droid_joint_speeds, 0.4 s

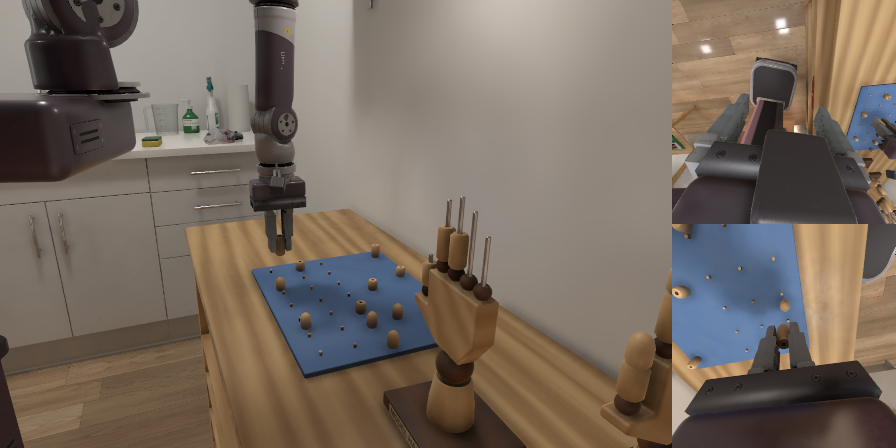R joints 50 40 41 103 1 -4 -65, 243 -405 97, 0 0 -100, -25 97 0, 18. L joints -39 19 30 98 0 33 39, 347 -47 276, 0 0 -100, 0 -100 0, 94. Torso joints 837. Base. Camera -555 -450 394, 95 -7 -31, -8 -100 0

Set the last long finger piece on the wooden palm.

[0.58, -0.50, -0.20, 0.47, -0.27, 0.22, -0.30, 1.00, 0.00, -0.02, 0.05, -0.04, 0.00, 0.01, -0.01, 0.00, -0.001, 0.000, 0.000, 0.000]
